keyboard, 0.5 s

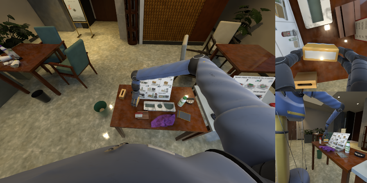R -18 880 527, 0 100 1, -33 1 -94, 104, tips 0 -66 176, 15 61 178, -15 61 178. Base. Camera 1741, 0 80 60, 100 0 0

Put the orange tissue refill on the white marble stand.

> d79 r13 s8 e36 x15
